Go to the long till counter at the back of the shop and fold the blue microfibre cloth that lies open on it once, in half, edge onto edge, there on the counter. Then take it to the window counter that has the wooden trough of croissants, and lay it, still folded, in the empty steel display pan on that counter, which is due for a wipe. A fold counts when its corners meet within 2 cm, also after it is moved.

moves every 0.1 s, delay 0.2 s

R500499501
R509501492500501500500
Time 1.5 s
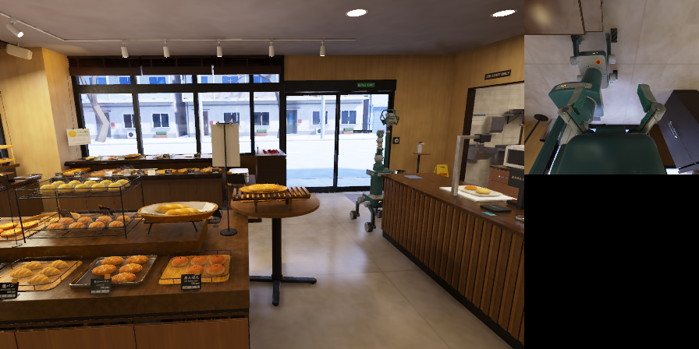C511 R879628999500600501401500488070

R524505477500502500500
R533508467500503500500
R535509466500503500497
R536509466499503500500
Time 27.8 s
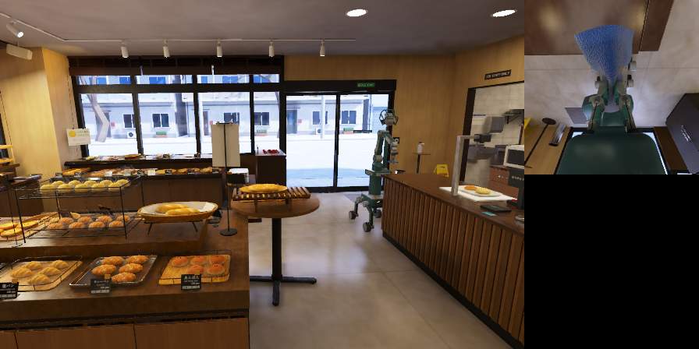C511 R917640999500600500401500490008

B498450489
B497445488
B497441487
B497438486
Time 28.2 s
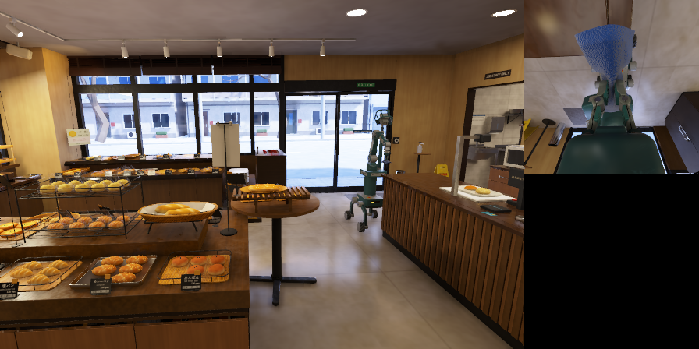C511 R895640999500600500400500492008

B497434485
B496431485
B496429485
B496429484
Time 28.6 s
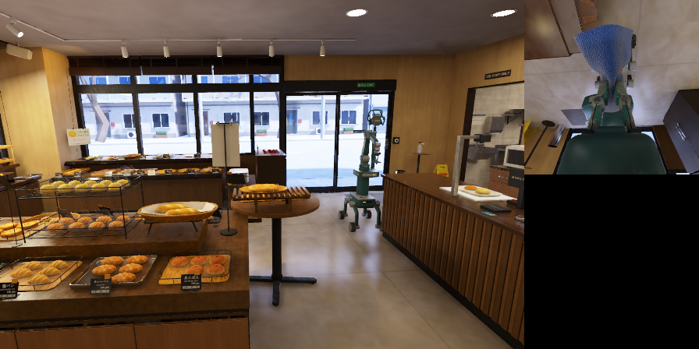C511 R858640999500600500400500497008

B496429484
B497432485
B497434486
B497436486
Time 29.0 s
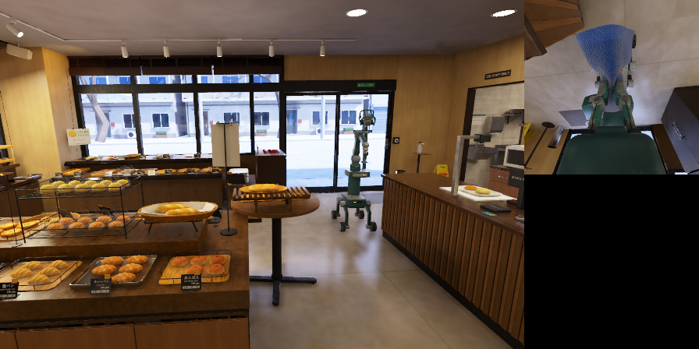C511 R826640999500600500400500501008

B497440486
B497445487
B497450489
B498456491
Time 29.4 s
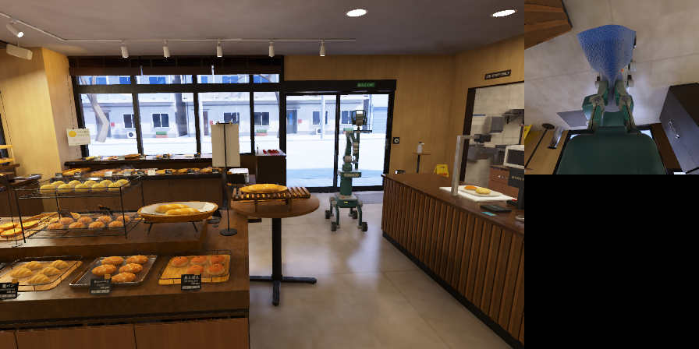C511 R794640999500600500400500506008

B499462492
B499469493
B499476494
B499484496
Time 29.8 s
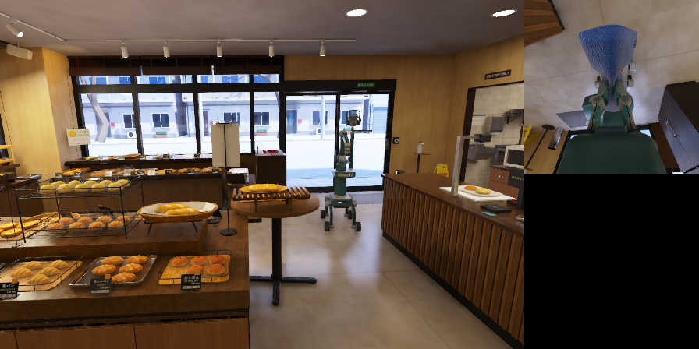C511 R773640999500600500400500508008

B499492498
B501498499
B504499498
B508497495
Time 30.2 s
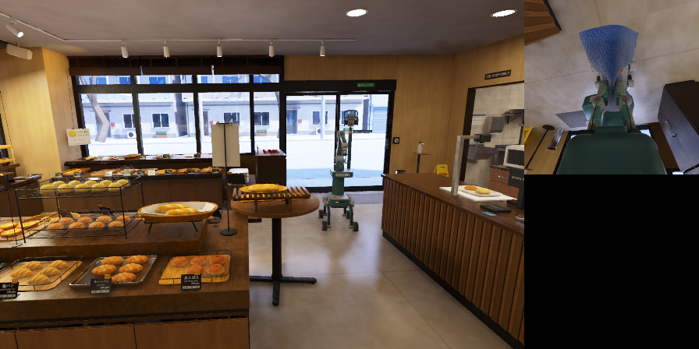C511 R766640999500600500400500509008

B512494491
B516492488
B520490486
B524489483
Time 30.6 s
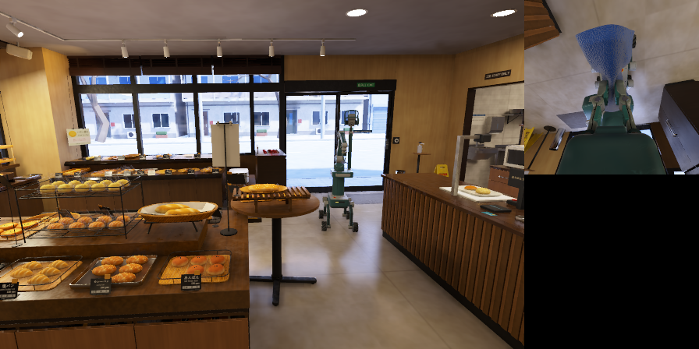C511 R763640999500600500401500511008

B528488480
B531487478
B534485475
B538483472
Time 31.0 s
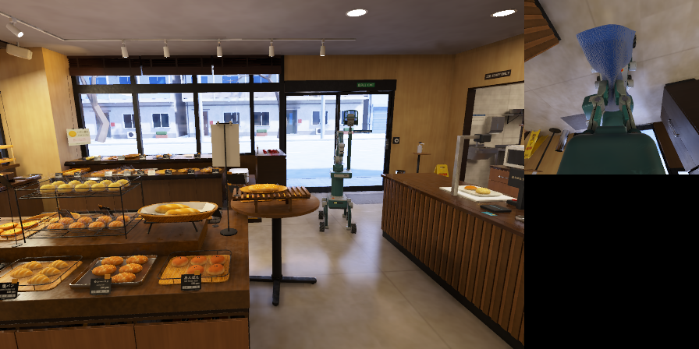C511 R750640999500600500401500517008

B541482470
B544481468
B548479465
B551477463
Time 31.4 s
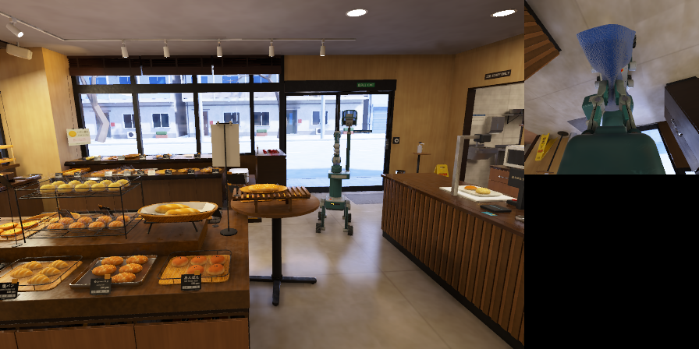C511 R731640999500600500403500525008

B552476462
B555474460
B557474458
B560473456
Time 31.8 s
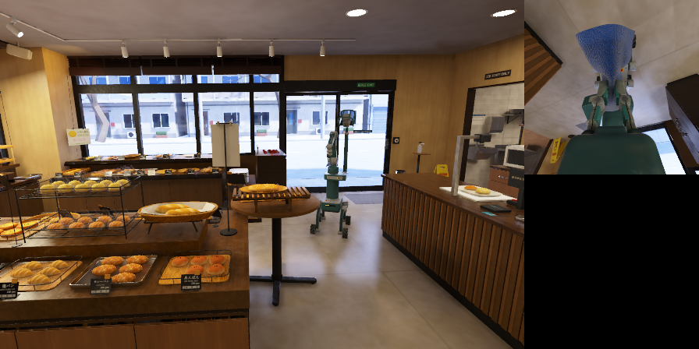C511 R700640999500600500407500538008

B561471455
B563470454
B564470453
B566470451
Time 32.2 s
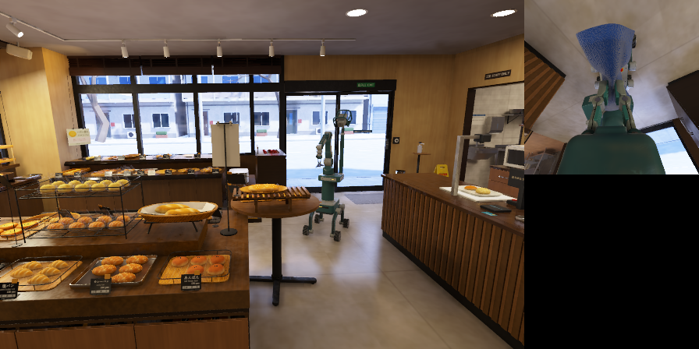C511 R669640999500600500412500548008

B567469451
B567468451
B566468451
B567468450
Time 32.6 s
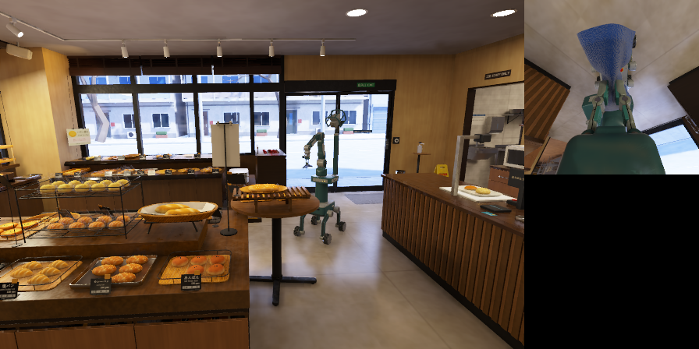C511 R630640999500600500421500561008

B568468450
B568468450
B567469450
B566469451
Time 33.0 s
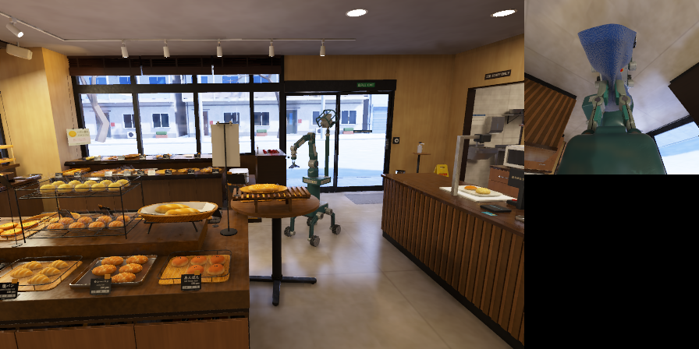C511 R588640999500600500431500572008

B566469451
B564470453
B563471453
B562472455
